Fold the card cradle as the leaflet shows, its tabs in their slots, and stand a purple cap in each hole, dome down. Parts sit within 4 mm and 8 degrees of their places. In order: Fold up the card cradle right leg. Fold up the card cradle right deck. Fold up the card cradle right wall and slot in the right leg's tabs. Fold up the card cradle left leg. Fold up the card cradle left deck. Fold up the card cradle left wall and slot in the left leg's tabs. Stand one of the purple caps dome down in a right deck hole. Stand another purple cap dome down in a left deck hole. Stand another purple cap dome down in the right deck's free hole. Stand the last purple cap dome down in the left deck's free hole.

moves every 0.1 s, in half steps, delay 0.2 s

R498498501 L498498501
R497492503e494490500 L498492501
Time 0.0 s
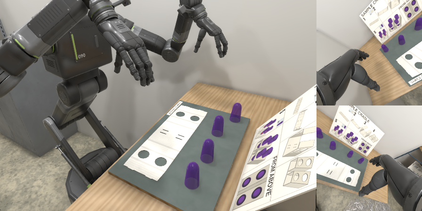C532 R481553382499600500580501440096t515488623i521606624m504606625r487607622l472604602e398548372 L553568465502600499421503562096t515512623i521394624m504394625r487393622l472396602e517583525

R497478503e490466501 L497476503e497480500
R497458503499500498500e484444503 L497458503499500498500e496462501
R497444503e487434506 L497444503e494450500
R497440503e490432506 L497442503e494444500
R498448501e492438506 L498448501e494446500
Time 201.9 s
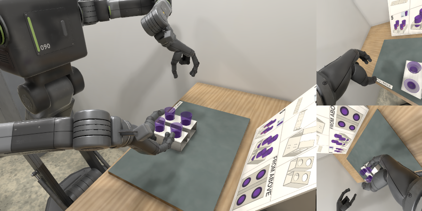C532 R501585363552500586530594482056t515511624i523582625m506582625r490540566l479539560e390568335 L526579438504600502403505477052t515487624i524420626m506420625r490460566l478461560e504524511

hold
hold
hold
hold
hold
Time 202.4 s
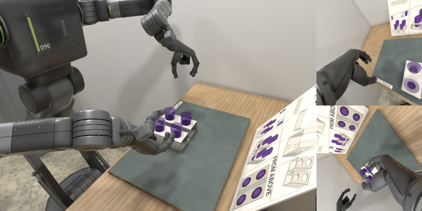C532 R501585363552500586530594482056t515511624i523582625m506582625r490540566l479539560e390568335 L526579438504600502403505477052t515487624i524420626m506420625r490460566l478461560e504524511

done
